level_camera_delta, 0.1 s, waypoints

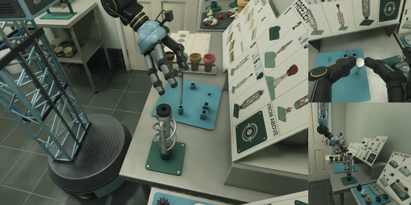R 56 361 511, 63 68 -37, -51 0 -86, 14, tips 0 -19 175, 30 97 175, 0 18 178, -30 98 175. Camera 588, -6 71 71, 100 8 0

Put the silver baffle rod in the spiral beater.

R492472480501500501486t500527487i500498501m500458476r500498501
